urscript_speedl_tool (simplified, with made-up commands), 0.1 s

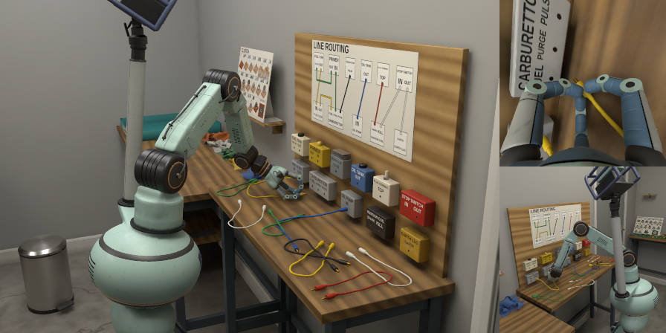R 175 699 1889, 80 58 -13, -57 81 10, 7, tips 0 -8 128, 13 3 131, -13 3 132. Base. Camera 714, -1 29 96, 100 2 0

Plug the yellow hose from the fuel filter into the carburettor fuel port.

speedl(in_tool([0.003, -0.034, -0.023, -0.08, -0.03, 0.03]), a=5)
rq_move(255)
set_thumb([0.000, 0.000, 0.000])
set_index([0.000, 0.000, 0.000])
set_middle([0.000, 0.000, 0.000])
set_base([0.000, 0.000, 0.00])
